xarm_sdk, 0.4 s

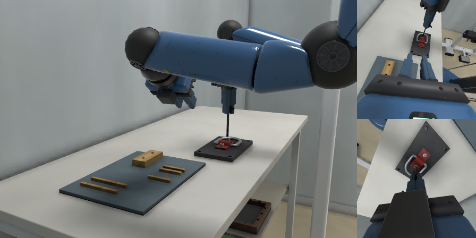R 528 -206 962, 0 0 -100, 71 71 0, 5. L 566 27 1021, 0 -82 -57, -100 0 0, 24. Camera 240 760 1159, 42 -88 -22, -91 -43 0
right.set_servo_cartesian([528.0, -205.6, 962.0, -179.9, -0.1, 135.1])
right.set_gripper_position(48)
left.set_servo_cartesian([565.5, 27.2, 1021.3, 179.6, -55.0, -89.7])
left.set_gripper_position(216)

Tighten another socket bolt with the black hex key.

right.set_servo_cartesian([526.1, -206.3, 962.3, -180.1, 0.0, 167.6])
right.set_gripper_position(0)
left.set_servo_cartesian([565.5, 27.3, 1021.3, 179.6, -55.0, -89.7])
